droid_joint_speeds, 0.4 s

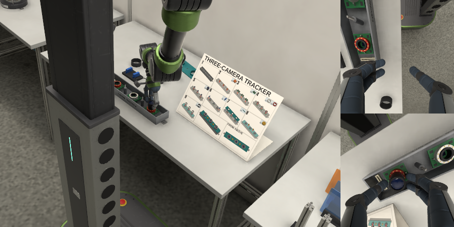R joints -57 19 56 -7 -113 -12, 312 119 63, 0 2 -100, 37 93 1, 38, tips 0 -28 145, 12 27 146, -12 27 147. L joints 43 -16 102 -32 -111 -55, 208 417 101, 0 0 -100, -99 13 0, 52, tips 0 35 145, 12 -34 146, -12 -34 147. Torso joints 816. Base. Camera -641 -856 1123, 58 52 -63, 71 -70 8

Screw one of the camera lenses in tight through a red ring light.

[-0.23, -0.32, 0.44, -0.93, 0.72, -1.77, 0.69, 0.000, 0.000, 0.000, 0.000, 0.000, 0.000, 0.000, 0.000, 0.000, 0.00, 0.00, 0.00, 0.00, 0.00, 0.00, 0.59, 0.000, 0.000, 0.000, 0.000, 0.000, 0.000, 0.000, 0.000, 0.000, 0.000, 0.000, 0.000, 0.000]
